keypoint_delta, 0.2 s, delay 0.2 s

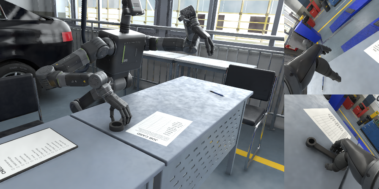R -84 492 1020, 0 100 0, 96 0 -27, 54, tips 15 12 125, 21 81 125, 4 82 126, -12 82 122, -28 84 109. L 321 181 1265, 0 100 0, -78 0 63, 96, tips 15 12 123, 21 -106 124, 4 -106 125, -13 -107 122, -28 -104 102. Camera 1259, 2 33 94, 100 -5 0

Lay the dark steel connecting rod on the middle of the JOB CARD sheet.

R500500500514501496486501504t500507500i500492500m500491500r500492500l500492500 L500500500
